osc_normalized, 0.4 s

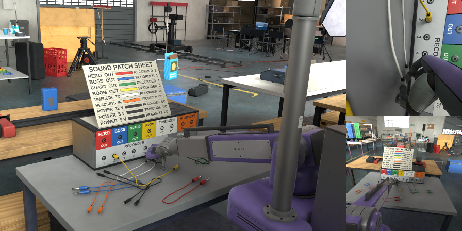R 826 47 16, 43 -59 -68, 81 59 0, 0, tips 18 36 104, 19 58 104, 7 33 72, -8 29 66, -17 31 58. Base. Camera -653 910 751, 81 -52 -28, -53 -85 4

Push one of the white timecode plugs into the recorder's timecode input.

[-0.089, 0.018, -0.002, -0.003, 0.004, 0.245, 1.00, 0.000, 0.000, 0.000, 0.000, 0.000, 0.000, 0.000, 0.000, 0.000, 0.000, 0.000, 0.000, 0.000, 0.000, 0.000, 0.000, 0.000, 0.000]
